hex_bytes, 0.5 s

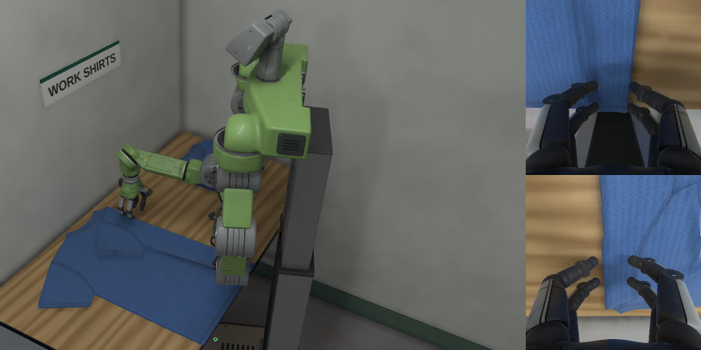R -379 1327 1509, 0 100 0, -40 0 -92, 42, tips 18 -29 147, 18 29 147, -18 29 147, -18 -29 147. L 4 1311 1323, 1 100 0, 40 -1 92, 42, tips 18 29 147, 18 -29 147, -18 -29 146, -18 29 147. Base. Camera 2195, 5 59 80, 100 -9 0

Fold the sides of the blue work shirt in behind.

95F7BD57E800800800AAF80080080080080080080080080080080080098B4F8557800800800A8F800800800800800800800800800800800800800800800
